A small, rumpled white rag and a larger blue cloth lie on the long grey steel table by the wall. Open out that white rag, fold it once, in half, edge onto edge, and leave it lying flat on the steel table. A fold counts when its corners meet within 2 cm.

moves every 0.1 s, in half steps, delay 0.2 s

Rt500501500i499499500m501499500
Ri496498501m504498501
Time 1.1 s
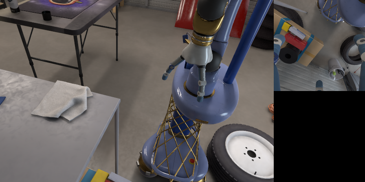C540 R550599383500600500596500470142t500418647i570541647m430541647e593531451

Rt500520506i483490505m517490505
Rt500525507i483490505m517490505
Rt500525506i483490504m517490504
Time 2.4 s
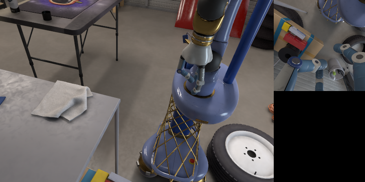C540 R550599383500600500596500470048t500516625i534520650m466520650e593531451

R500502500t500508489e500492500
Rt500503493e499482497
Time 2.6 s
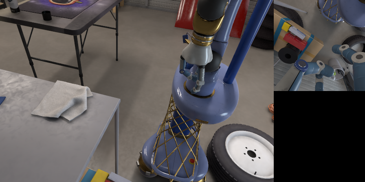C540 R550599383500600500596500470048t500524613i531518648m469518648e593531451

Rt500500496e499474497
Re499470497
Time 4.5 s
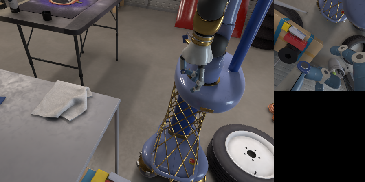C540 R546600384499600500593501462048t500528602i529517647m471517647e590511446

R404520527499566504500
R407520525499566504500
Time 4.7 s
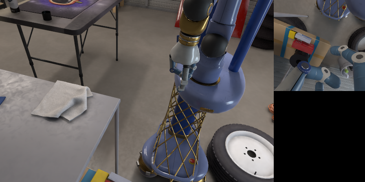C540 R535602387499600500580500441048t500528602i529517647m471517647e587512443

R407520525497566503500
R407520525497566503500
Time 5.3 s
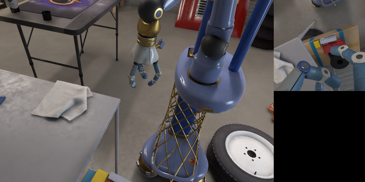C540 R505609394496600499518500402048t500528602i529517647m471517647e572515431

R409522518494566504500
R408522515494566504500
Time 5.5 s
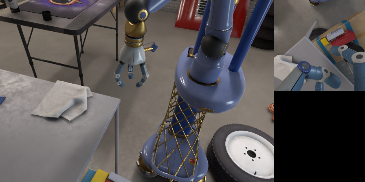C540 R495611396496600498493498400048t500528602i529517647m471517647e566518426

R408520515495566503500
R409522513495566503500
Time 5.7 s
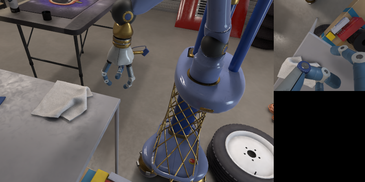C540 R485614398494600498468496405048t500528602i529517647m471517647e559521422

R407522513494566504500
R407522513494566504500
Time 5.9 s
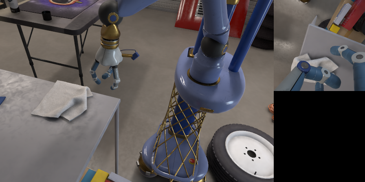C540 R475616399494600498446495416048t500528602i529517647m471517647e552526419

R408522511492566504500
R408524509492560504500
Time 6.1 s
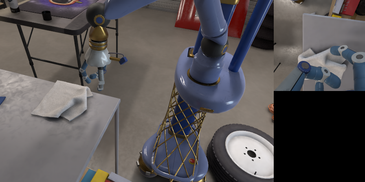C540 R464618400492600498426493433048t500528602i529517647m471517647e545532416

R410526510493552502500
R416530510495536503500
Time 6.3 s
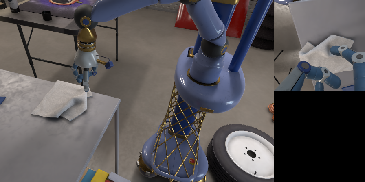C540 R454621401491600498413491452048t500528602i529517647m471517647e537539414

R424536512497520503500
R428538512
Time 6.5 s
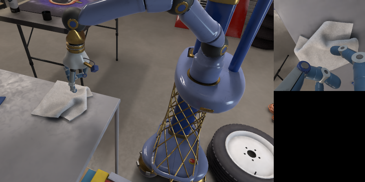C540 R445624402491600497407491465048t500528602i529517647m471517647e529547414

R435536510497502501500
R462524506
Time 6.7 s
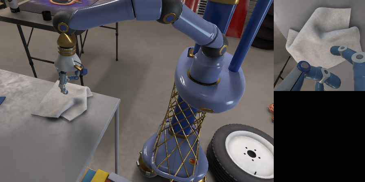C540 R437628404491600497406490469048t500528602i529517647m471517647e523556416

hold
R501500498
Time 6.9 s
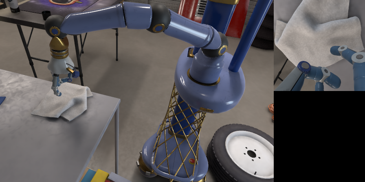C540 R432631405491600497405491469048t500528602i529517647m471517647e518562418

hold
hold
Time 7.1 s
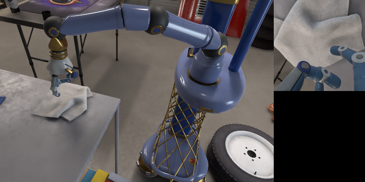C540 R432631404491599497405490469048t500528602i529517647m471517647e518562418

hold
R500518500
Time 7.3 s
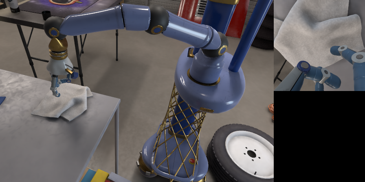C540 R432631404490599496405490469048t500528602i529517647m471517647e518562418

R500538500
R500538500
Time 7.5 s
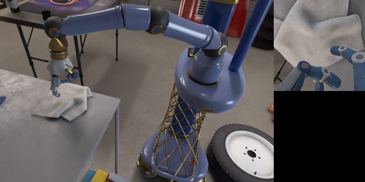C540 R432632404490599496406490469048t500528602i529517647m471517647e518563418

R500530500
R502524501
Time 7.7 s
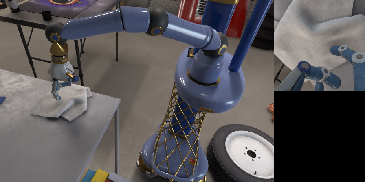C540 R432637404490599496406490469048t500528602i529517647m471517647e518564417

R500522500
R500512500
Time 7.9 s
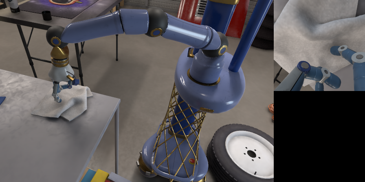C540 R432640404490599496406490469048t500528602i529517647m471517647e517565417

hold
R500504500
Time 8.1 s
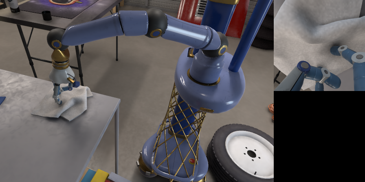C540 R432641404490599496406489469048t500528602i529517646m471517646e517565417

hold
R500504500
R500508500
R500512500
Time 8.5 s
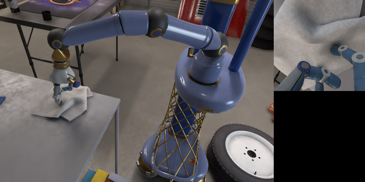C540 R432641404490599496406489469048t500528602i529517646m471517646e517565417

R500512500
hold
hold
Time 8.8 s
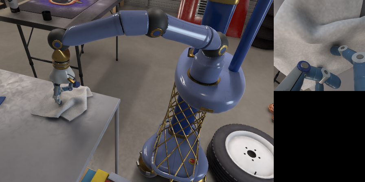C540 R432641404489599496406489469048t500528602i529517646m471517646e517565417

R487508500499502502500
R471506499499502504500
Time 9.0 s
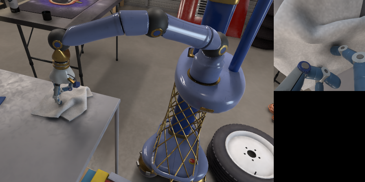C540 R432641404489599496406489469048t500528602i529517646m471517646e518565417

R459506497497500508500
R454508497495500513500
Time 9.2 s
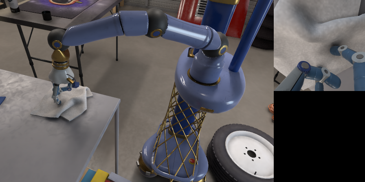C540 R429641404487599496406487470047t500528602i529516646m471516646e516567417

R453508497496500518500
R453510497495500520500
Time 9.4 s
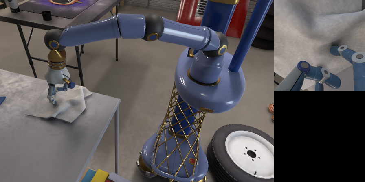C540 R424641404483598494406482470047t500528602i529516646m472516646e514570419

R453510497493500521500
R454510497494500519500
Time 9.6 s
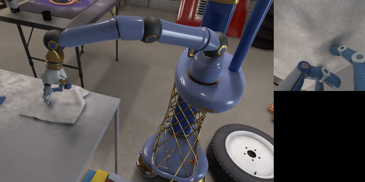C540 R419642403475597492408474470047t500528602i529516646m472517646e514572420

R471508499496500511500
hold
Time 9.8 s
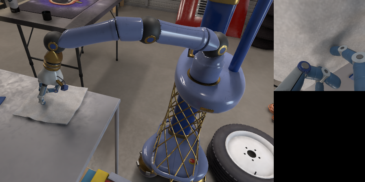C540 R414642403469594490410467471047t500528602i529516646m472517646e513574420

R498506499
hold
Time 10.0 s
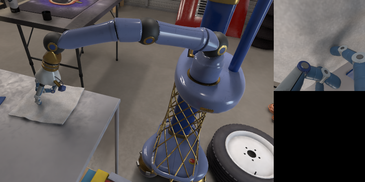C540 R412642403467594489411465471047t500528602i529517646m472517646e513574421

R502506501
R521504501503502491500
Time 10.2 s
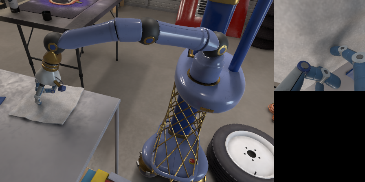C540 R412642402467594489411465471047t500528602i529517646m472517646e513574421

R542502500507504479500
R558500498507506473500
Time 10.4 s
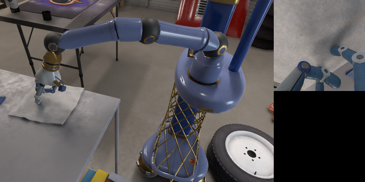C540 R414642403469594490410467471048t500528602i528518646m471519646e513573420

R563500500508508471500
R567502502508508475500
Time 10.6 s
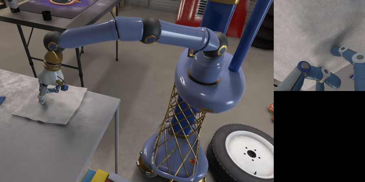C540 R420642403477597493407476472049t500528602i528518646m471519646e514571419

R570502500506508483500
R571504501503508491500
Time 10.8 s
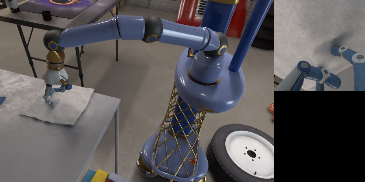C540 R427641403485599496404485475049t500528602i528518646m471519646e516568417

R569502502502508494500
R561494502501506496500e539448477
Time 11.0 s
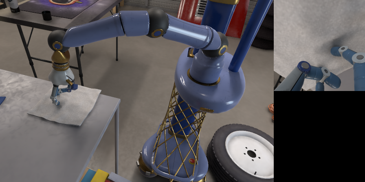C540 R435641403488599497403487477049t500528602i528518646m471519646e521560414

R548484502499506497500
R537468508484516497500
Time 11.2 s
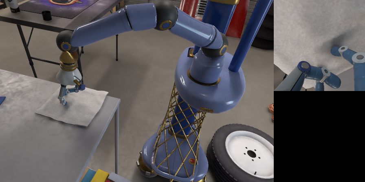C540 R442641403488599497403488480049t500528602i529518646m471518647e526554412

R531458515469526498500
R531462521456530498500
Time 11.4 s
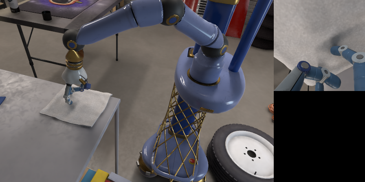C540 R446638403488599493402488486049t500528602i529517647m471517647e529548413

R535468522450532498500
R535474529447532495500
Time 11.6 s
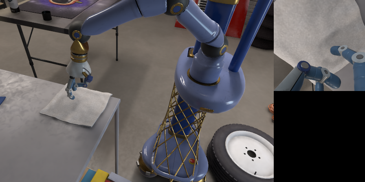C540 R449634405487597479401487499048t500528602i529517647m471517647e532541419

R536478538443530493500
R535488548439524494500
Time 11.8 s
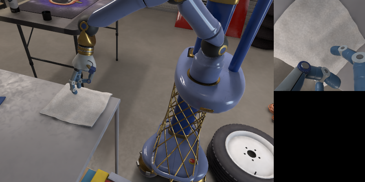C540 R453631407485591462402489514048t500528602i529517647m471517647e534536428

R533500558437516500500
R529512571439508507500e470524593
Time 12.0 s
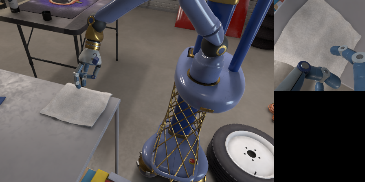C540 R457629412482581444403496525048t500528602i529517647m471517647e535533438

R528524579437502512500
R524538578437500519500
